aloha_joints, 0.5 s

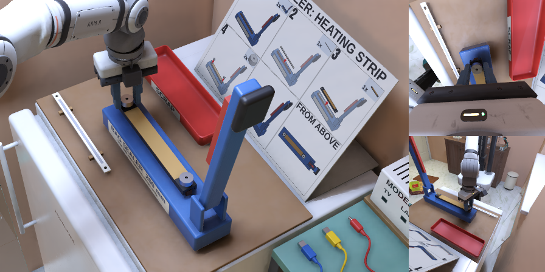R joints -19 32 86 0 62 127, 615 193 100, -1 0 -100, 95 -31 -1, 30. Torso joints 430. Base. Camera 73 -575 1077, 46 46 -76, 75 -66 6
[-0.333, 0.564, 1.508, 0.004, 1.074, 2.215, 0.27, 0.430, 0.000, 0.000, 0.000]

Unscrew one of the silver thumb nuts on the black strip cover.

[-0.334, 0.565, 1.506, 0.003, 1.076, 1.927, 0.00, 0.430, 0.000, 0.000, 0.000]
